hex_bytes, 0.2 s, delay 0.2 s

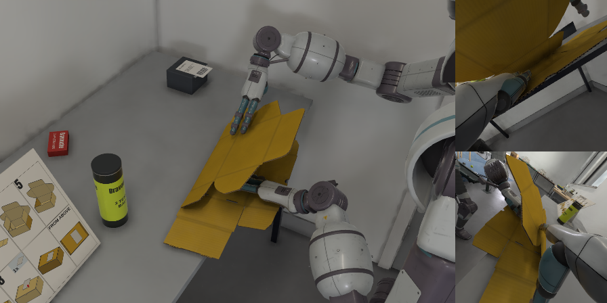R 122 948 1291, -1 100 -3, -42 -3 -91, 119, tips -2 -32 139, 36 179 118, 6 190 126. L 139 1067 986, -32 93 18, 83 36 -42, 34, tips 67 -129 92, 38 -177 119, 6 -190 125. Base. Camera 1810, 3 65 76, 100 -4 0

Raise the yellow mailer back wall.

8497F38398217FC854000800800800800800800800800800800800800800800800D738048017F2800800800800800800800800800
